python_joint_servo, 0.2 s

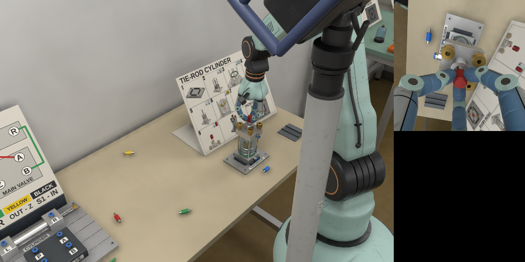R joints 15 15 116 2 45 -9, 410 -105 188, 0 0 -100, 99 -11 0, 12, tips 0 -13 146, 13 7 146, -11 6 146. Torso joints 320. Base. Camera -307 653 916, 64 -47 -61, -60 -80 0
arm.servo_j([0.254, 0.269, 2.025, 0.028, 0.779, -0.161])
arm.gripper.move(0.012)
arm.move_thumb(0.000, -0.013, 0.146)
arm.move_index(0.013, 0.007, 0.146)
arm.move_middle(-0.011, 0.006, 0.146)
torso.move(0.320)
base.move(0.000, 0.000, 0.000)

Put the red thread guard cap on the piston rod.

arm.servo_j([0.254, 0.284, 2.028, 0.029, 0.761, -0.162])
arm.gripper.move(0.000)
arm.move_thumb(0.000, 0.000, 0.139)
arm.move_index(-0.004, -0.003, 0.135)
arm.move_middle(0.007, -0.004, 0.135)
